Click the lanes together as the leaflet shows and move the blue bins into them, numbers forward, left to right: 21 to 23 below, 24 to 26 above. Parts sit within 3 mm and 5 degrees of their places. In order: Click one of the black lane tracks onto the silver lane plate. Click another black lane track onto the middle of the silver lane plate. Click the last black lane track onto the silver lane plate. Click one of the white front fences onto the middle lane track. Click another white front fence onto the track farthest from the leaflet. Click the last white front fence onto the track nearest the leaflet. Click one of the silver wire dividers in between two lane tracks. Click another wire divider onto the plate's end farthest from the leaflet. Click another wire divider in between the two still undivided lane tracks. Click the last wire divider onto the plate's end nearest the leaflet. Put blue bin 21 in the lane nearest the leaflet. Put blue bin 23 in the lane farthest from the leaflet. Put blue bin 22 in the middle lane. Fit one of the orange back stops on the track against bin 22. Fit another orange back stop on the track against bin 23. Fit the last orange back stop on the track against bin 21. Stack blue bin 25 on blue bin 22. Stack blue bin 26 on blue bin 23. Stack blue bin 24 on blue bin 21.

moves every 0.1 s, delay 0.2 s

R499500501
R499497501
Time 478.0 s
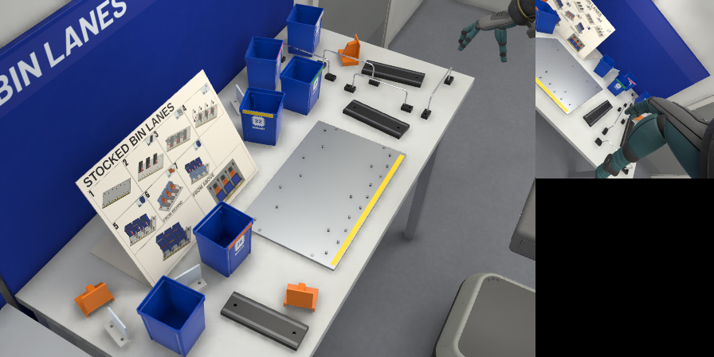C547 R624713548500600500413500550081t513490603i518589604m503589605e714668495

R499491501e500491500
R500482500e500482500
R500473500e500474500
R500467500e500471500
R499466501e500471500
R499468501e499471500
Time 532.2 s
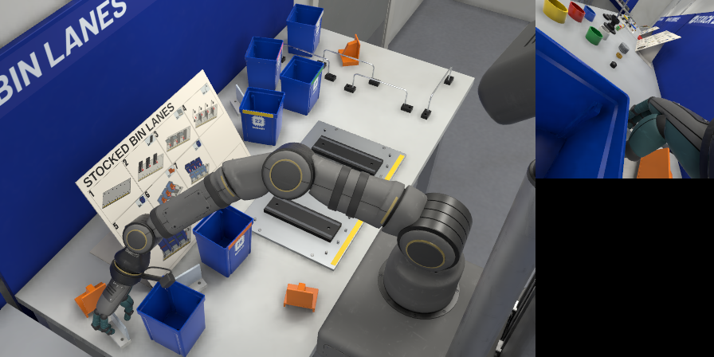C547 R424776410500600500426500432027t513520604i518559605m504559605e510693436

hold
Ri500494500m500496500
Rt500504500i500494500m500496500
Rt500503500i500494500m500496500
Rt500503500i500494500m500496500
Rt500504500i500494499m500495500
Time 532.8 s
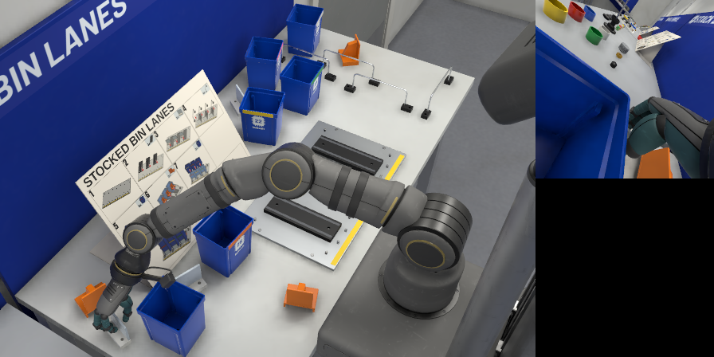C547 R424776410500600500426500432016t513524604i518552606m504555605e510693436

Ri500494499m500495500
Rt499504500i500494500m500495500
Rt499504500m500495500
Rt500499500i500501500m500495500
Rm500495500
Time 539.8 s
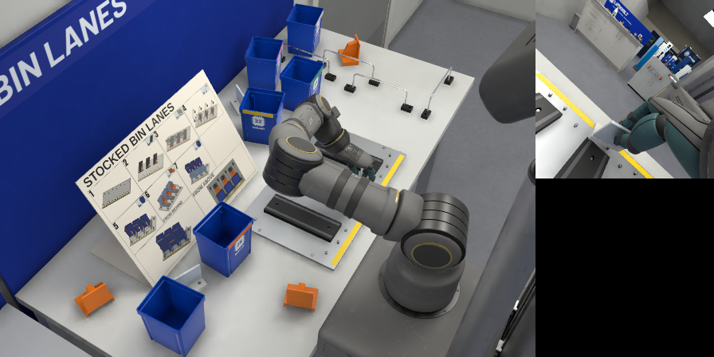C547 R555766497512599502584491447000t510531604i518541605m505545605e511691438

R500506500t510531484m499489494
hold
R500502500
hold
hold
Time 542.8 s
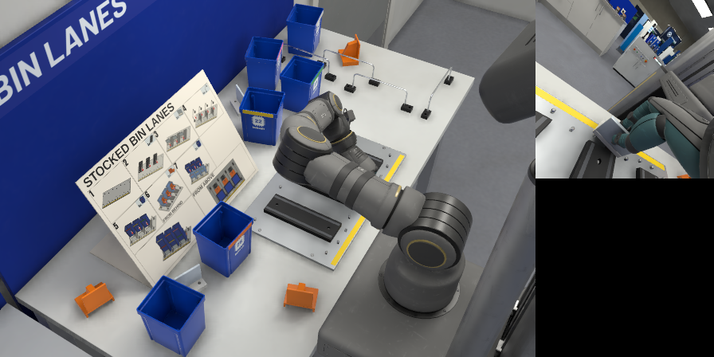C547 R556771497508600496572492431000t513530605i518541605m502541604e515693446

R500500499503488501500
R501500499504488501500
R501500500504488501500
R501500500504488502500t505532483
R500500500503489502500
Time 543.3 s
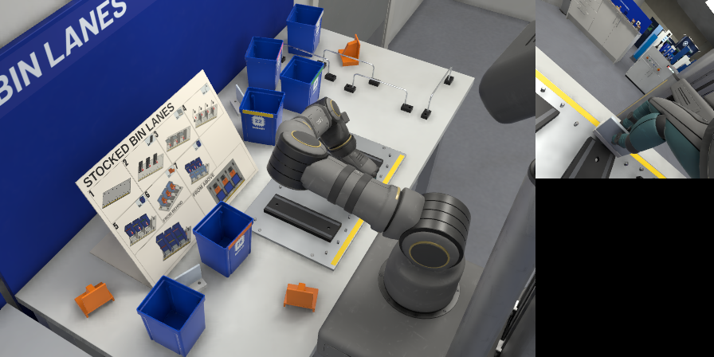C547 R556771497506600501582496443000t513530605i518541605m502541604e513691440

R500500500502492501500
R500501500
R500503500
R501505500
R500506500t504532484
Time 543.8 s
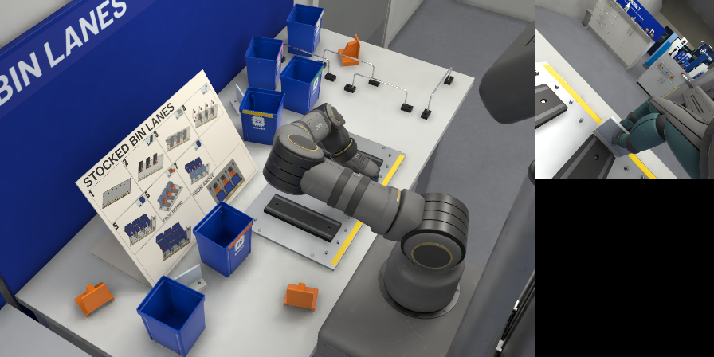C547 R556771497504600506589499455000t513530605i518541605m502541604e511689436

R500507500
R500508500
R500509500
hold
hold
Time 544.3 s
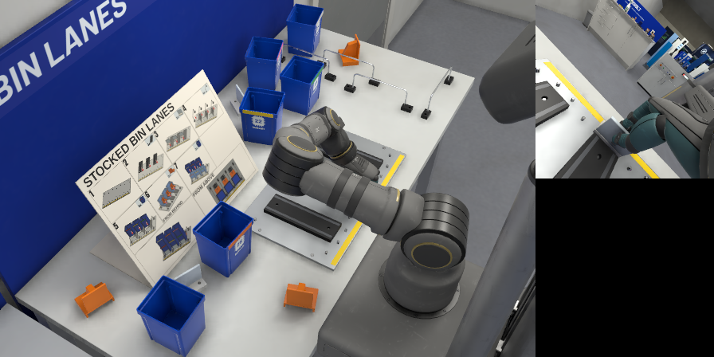C547 R557774497504600506589499455000t513530605i518541605m502541604e511690437

hold
R499503500t502525489i498481490m502494497
R499501500t500509497i499493497m501498499
Rt500499500i500501500m500501500
R499500500t500499500i500501500m499501500
Rt500498500i500502500m499502500
R499496500t500498500i500502500m499502500
R499483500500499500500t500495500i500507500m499507500
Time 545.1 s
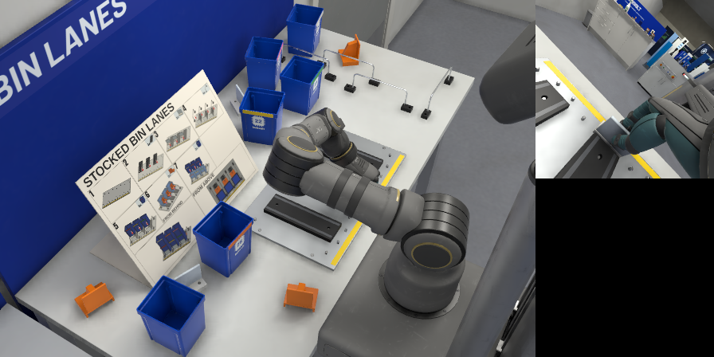C547 R557774497504600506589499455002t513528605i518543606m502543604e511690437

R496467498500497500500t500491500i500512499m500512501e499483486
R485453491500488500500i500515500m500513501e497473468
R472447483499478500500t500495500i500511500m502510501e497466449
R460448475499469500500i500505500e500463434
R454453471499464500500m502502501e506464428
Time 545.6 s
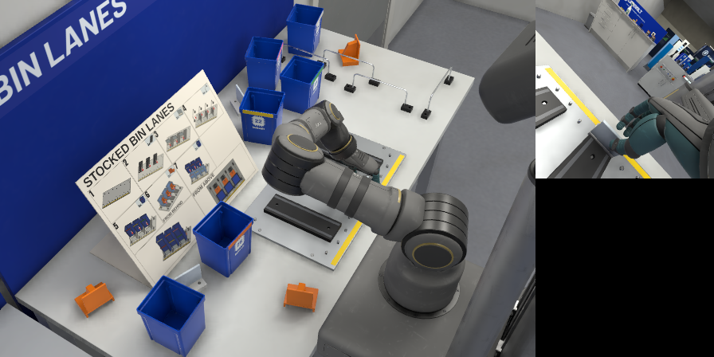C547 R555766496504600507591500458020t513521605i518554605m501554605e511686433

R451458469498461500500e513467428
R449461469498460500500
R449465469498460500500t500501500m501500500
R448468469499460500500
R449473469499460499500
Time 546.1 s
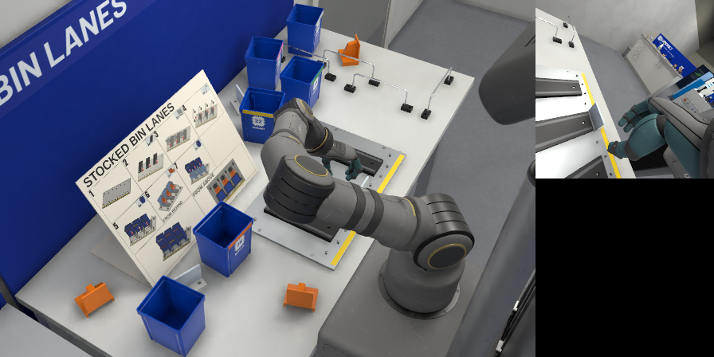C547 R537747485500600506600500505027t513519605i518559605m503559606e513672405

R448477469499460499500
R449482469498460499500
R448486469498460499500
R449492469499460499500
R448496469499460499500
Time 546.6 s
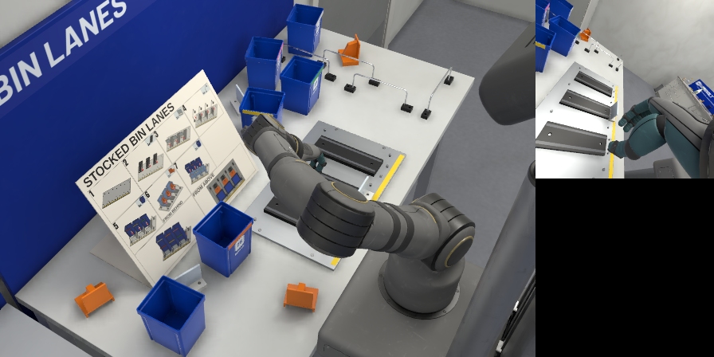C547 R516736473498600504582499557027t513520605i518559605m504559606e525663385

R448502469499460500500
R448506469499461500500
R449512469499461500500
R449516470499460499500
R449521470500460499500
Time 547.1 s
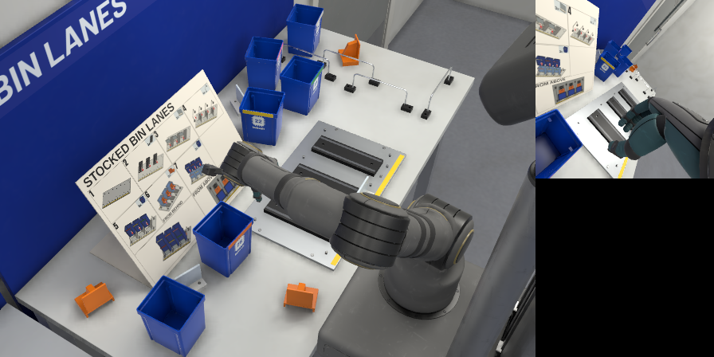C547 R496735460498600501540500592027t513520605i518559605m504559606e535659378

R448524469500460500500
R448528469500460500500
R449531470499460500500
R450535471499461500500
R453539473499464500500
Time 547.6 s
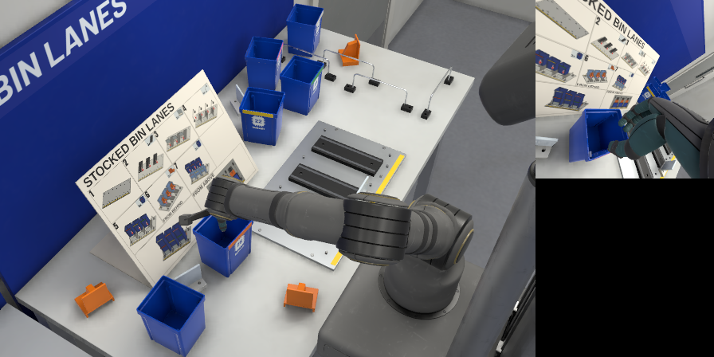C547 R475743448499600501486499599026t513520605i518559605m504559606e535659379

R463542478500471500500
R475542485500480500500
R487531493
R495518498
hold
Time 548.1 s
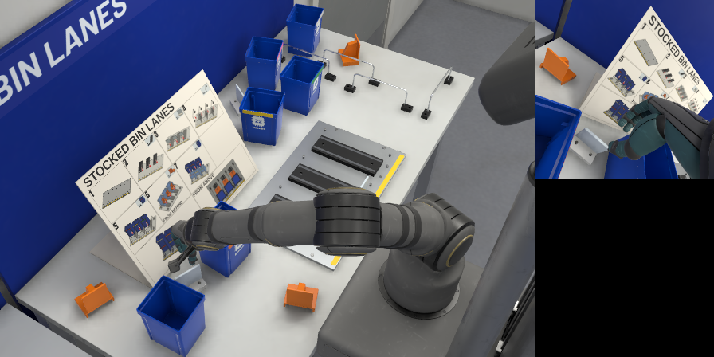C547 R458758437501600501443500582026t513520605i518559605m504559606e526663384

hold
hold
hold
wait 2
R500499502
hold
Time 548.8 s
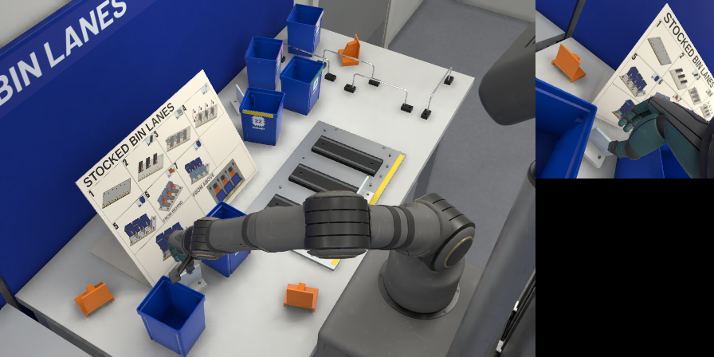C547 R456763437500600500440500580026t513520605i518559605m504559606e524665385

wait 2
R501509502500499500500
R501519503
R501528503
R501531502
R500528501
R501523500
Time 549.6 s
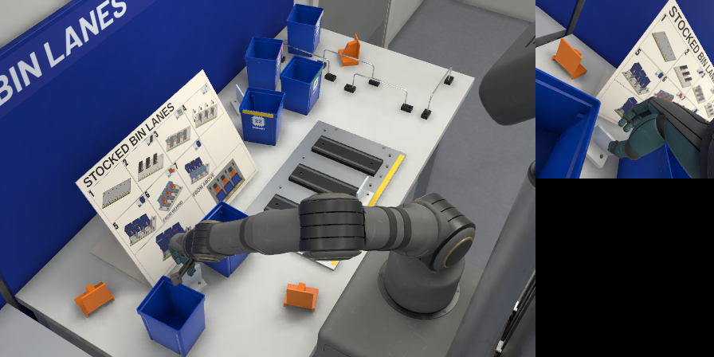C547 R456767437500600500440500580026t513520605i518559605m504559606e522668385

R500515500
hold
hold
hold
hold
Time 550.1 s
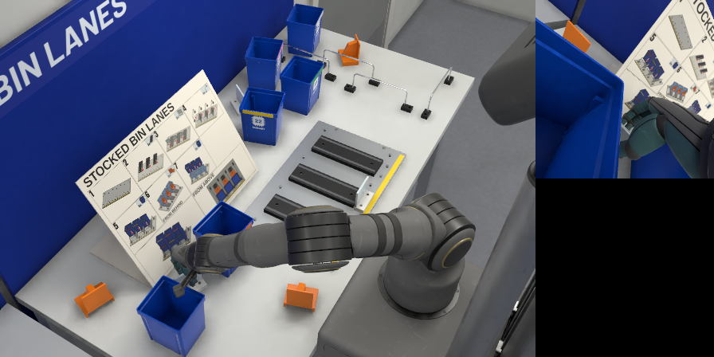C547 R456776437500600500439500580026t513520605i518559605m504559606e518673385

Rt500504500i500498501m500497500
Rt500507500i500496501m500494500
Ri500495500
Rt500506500i500493500m500494500
Rt500506500i500493500m500494500
Rt500506500i500494500m500494500
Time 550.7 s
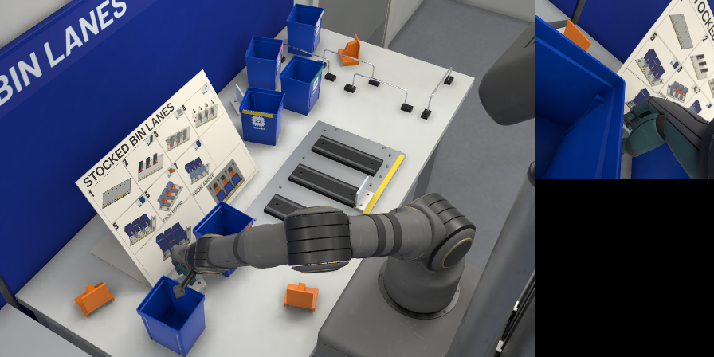C547 R456776437500600500439500580016t513525605i518555606m504554606e518673385

Rt500506499i500493499m500494499
Rt500506499i500493499m500494499
R501498501t500506500i500494500m500494500
R501493501t500506498i500496498m500499499
R501486501t502518492i499489495m500496497
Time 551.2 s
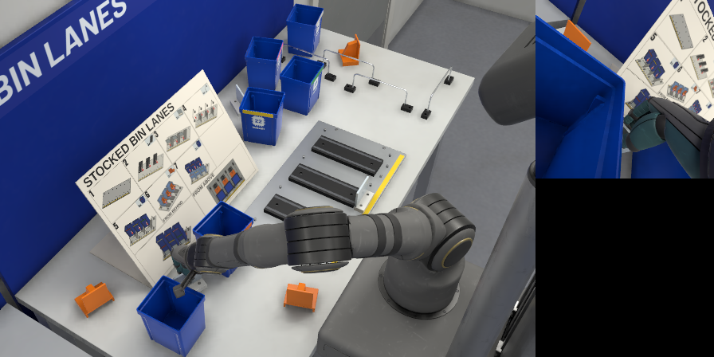C547 R456776437500600500439500580002t513531605i518546606m504546605e518673385

R500477501t503529484i498483490m500492494
R500473501t504531482i498481489m500490494
R501478501t504530483i498480489m501489494
Rt504529484
R500494501
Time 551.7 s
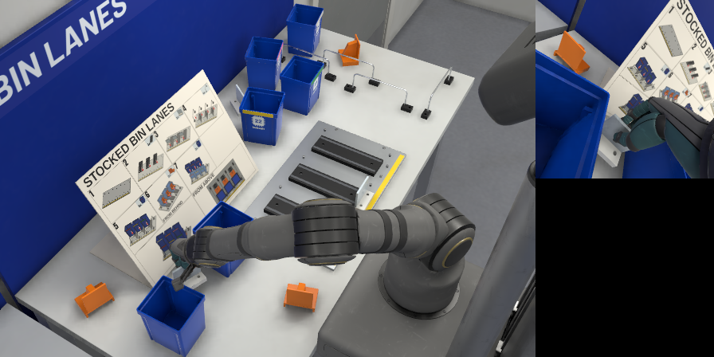C547 R456769437500600500439500580000t513534604i519545605m502546605e521669385

hold
hold
hold
R501485502
R502469504
R503450508500499501500
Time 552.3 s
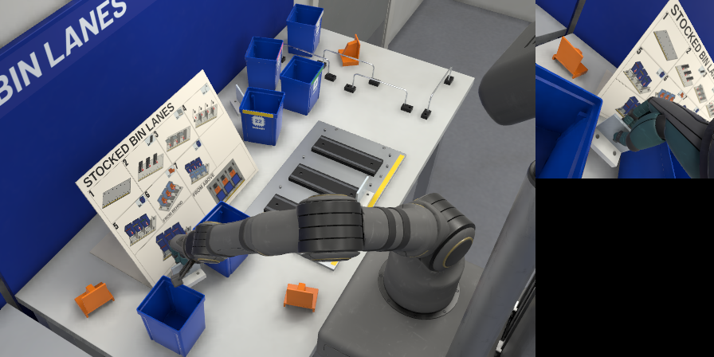C547 R456767437500600500439500580000t513534604i518545605m506546605e522667385

R506439512
R509434520500498500500
R514433527500497500500
R518436535500497500500
R522441542500497500500
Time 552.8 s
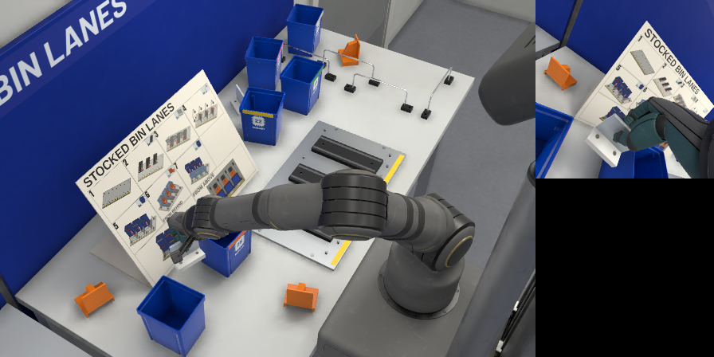C547 R458749440499600501439499579000t513534604i518545605m506546605e531656388

R527448547500496500500
R531454551500496500500
R536461554500495500500
R540468556501495500500
R544476558501495501500
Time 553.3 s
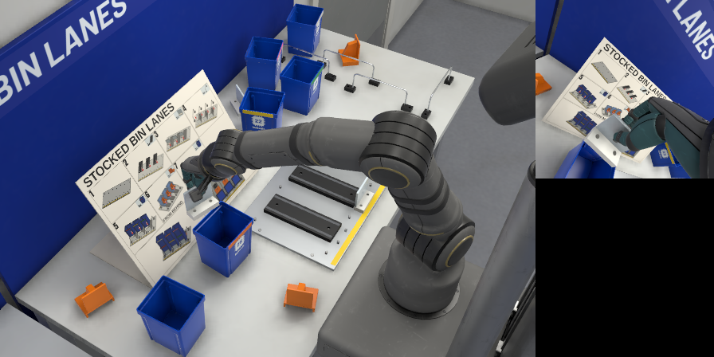C547 R467726456499600501434499576000t513534604i518545605m506546605e546643402

R548483557501495501500
R551490556501495501500
R553497554501495500500t505529484m498488494
R555504552501495500500
R556510550501495500500
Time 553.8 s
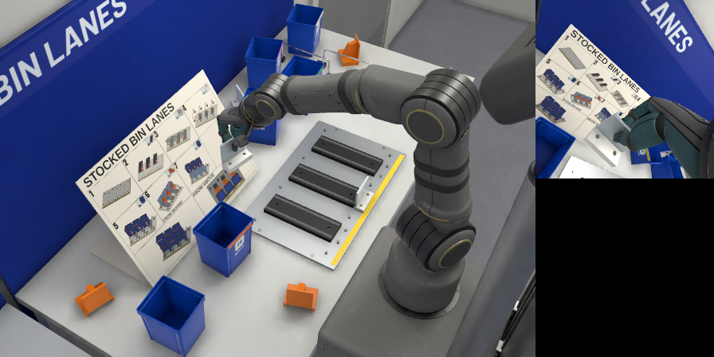C547 R484716478498600501429497571000t513534604i518545605m506546605e561639415

R558515548501495500500m502491495
R558519545501494501500
R559523542501494501500
R559526539501495501500
R560530536501495501500
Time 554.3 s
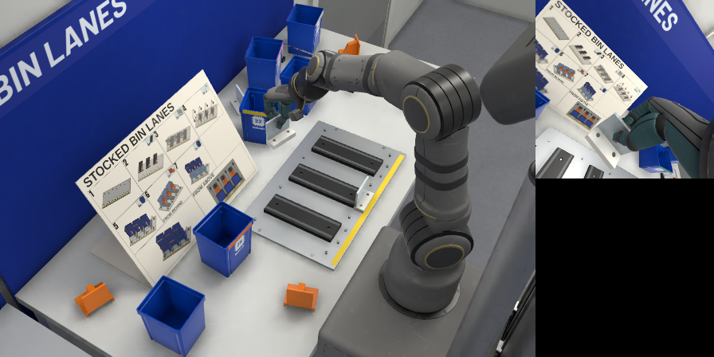C547 R507720497497600501425497566000t514534604i517545605m503545605e560639419

R560533533501495501500
R561536530501495501500e477522546
R561538527501495501500
R561540524501496501500
R560542521501496500500
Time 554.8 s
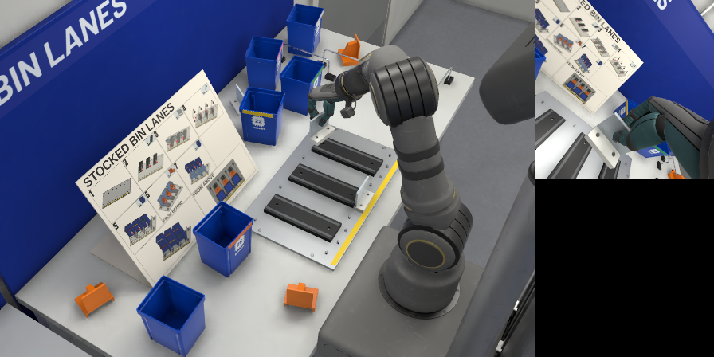C547 R531732511496600502420496560000t514534604i517545605m504545605e550645432

R560544518501496500500
R559545516501496500500
R556547513501496501500
R551548510501496501500
R539547507e518540537
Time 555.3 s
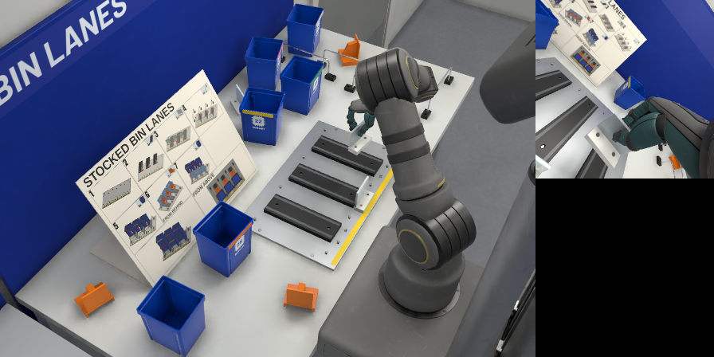C547 R555749519495600502417494555000t514534604i517545605m504545605e549657453

R528543504t502529484m500491495
R515533502500499500500
R507522501
R502513500
R500507500
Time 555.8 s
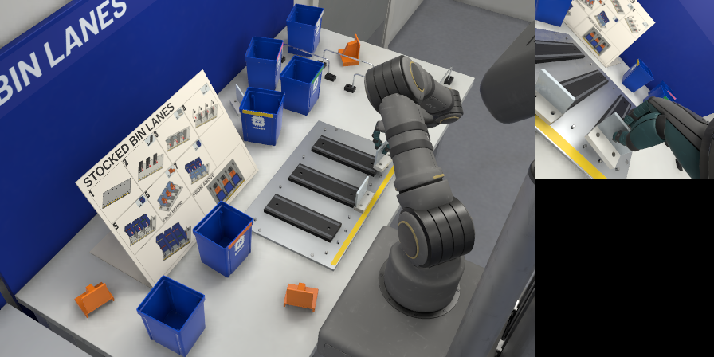C547 R571767522494600503415493552000t514534604i517545605m502544605e556672467

R499504500
hold
hold
hold
hold
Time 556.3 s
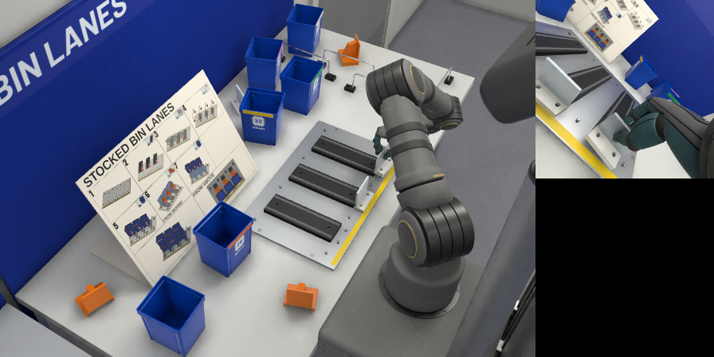C547 R571771522494600503414493551000t514534604i517545605m502544604e557674468

hold
hold
R499499499
Rt501529484
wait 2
R499501500500496499500
R499502500499493499500
R499503500498490499500
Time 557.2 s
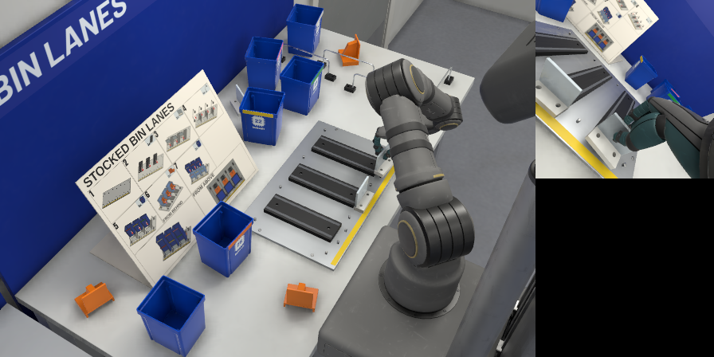C547 R571771522494600503415493551000t513534604i517545605m502544605e557674468

R499503500498490499500
R499502500
R499502501499496499500
R499504500
R499505500
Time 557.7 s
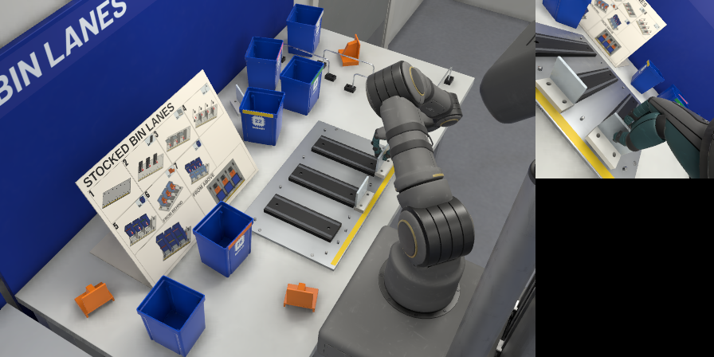C547 R571772522495600500409495542000t513534604i517545605m502544605e557676470

R500507500
R500507500
R500508500
R500508500
hold
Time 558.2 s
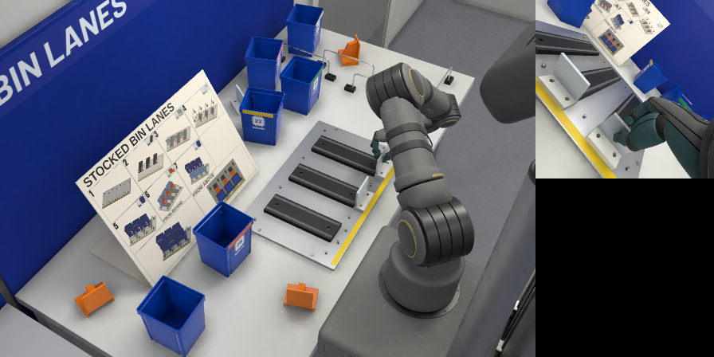C547 R571774522495600499409496541000t513534604i517545605m502544605e558678470

R499505500500500500500t500529484
R499505500
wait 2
R499503500t500516494i499489496m501495498
R499502500t501500500i500499500m500499500
R499501500t500499500i500501500m500501500
Rt500499500i501502500m500502500
R500500500t500499500i500502500m500503500
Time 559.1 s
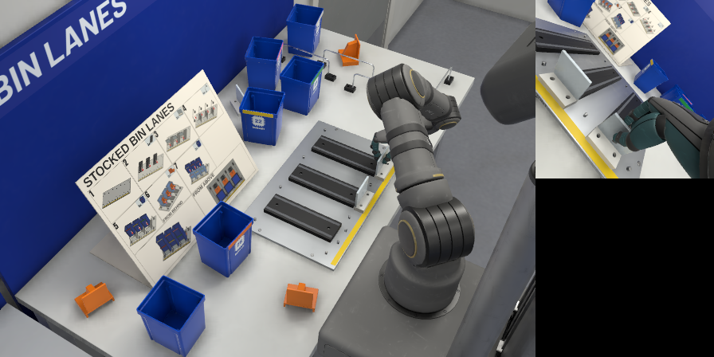C547 R571775522495600500409495541001t513532605i517546605m502545605e558679471

R499497500t500498500i500503500m500503500
R499485499t500491499i500509500m500509500
R495472498500499500500t499487499i500511500m501512500
R482463492500497500500t499490500e485474483
R466462485500494500500m501506501
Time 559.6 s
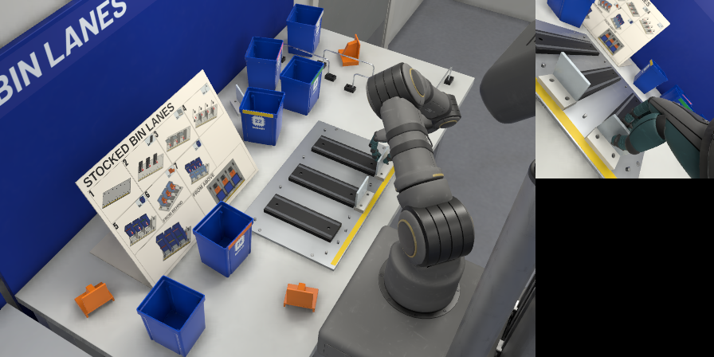C547 R571773522495600500409496541012t513527604i517552605m502551605e558678470

R450469478500492500500
R441476474500490499500
R436482471500489499500t500501500
R434483470500488499500m501500500
R433484470499488500500
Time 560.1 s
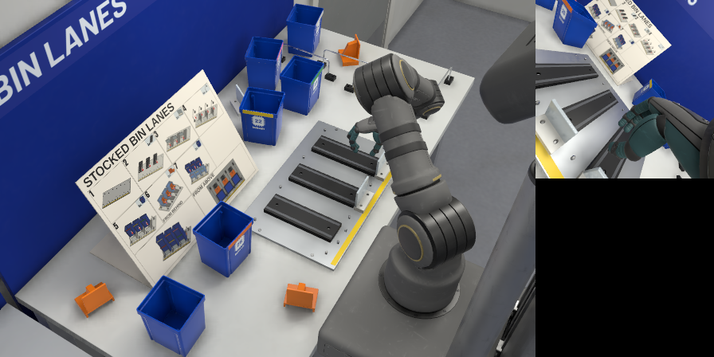C547 R555760515496600500405496532028t512519605i517559605m503559605e550666461

R433485470499488500500e481481466
R433485470500488500500e483484467
R433485470500489499500
R434485470500489500500
R435485471500489500500
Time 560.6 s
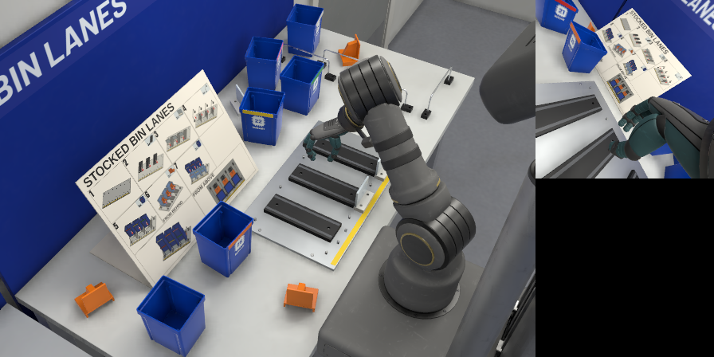C547 R528754504497600499401497516027t512520605i517559605m504559606e542657448

R439486472500489500500
R446487476500490500500
R462491483
hold
R492498497500499500500
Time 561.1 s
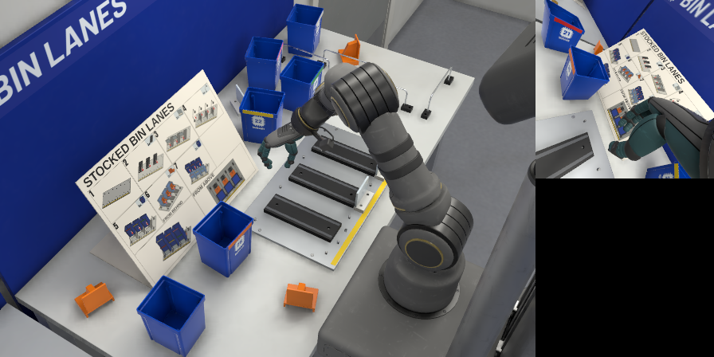C547 R504748493498600499400498502027t512520605i517559605m504559606e538653437

hold
hold
hold
B500498500
B501493500
B503485500
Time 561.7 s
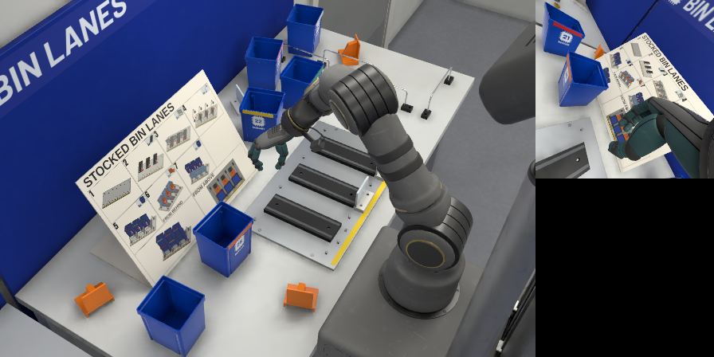C547 R500748492498600499400498500027t512520605i517559605m504559606e537652435

B504477500
B505468500
B507461500
B508454500
B509448500
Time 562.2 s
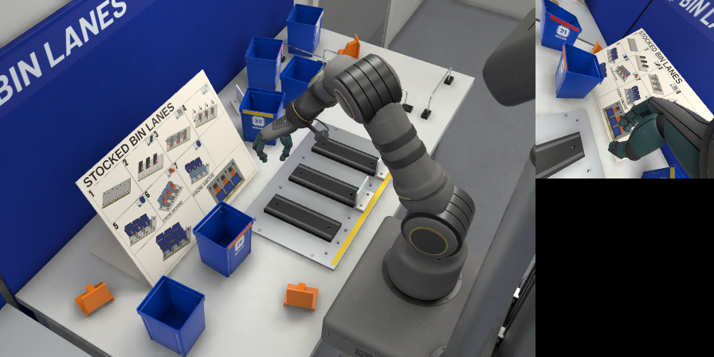C547 R504747500498600499400498500027t512520605i517559605m504559606e540652444

B510441500
B511437500
B511433500
B511430500
B512427500
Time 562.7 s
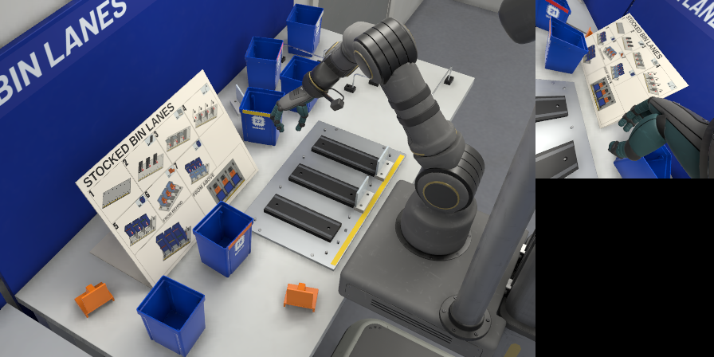C547 R514748526498600499400498500027t512520605i517559605m504559606e551652470

B513426500
B513426500
B512427500
B512428500
B511431500
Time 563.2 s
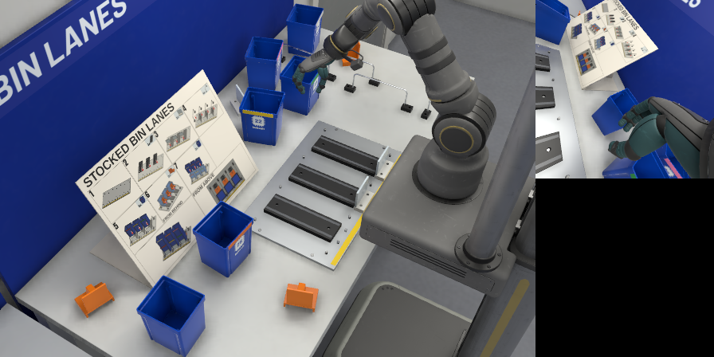C547 R528748562498600499400498500027t512520605i517559605m504559606e565652505

B511435500
B510439500
B510444500
B508450500
B507457500
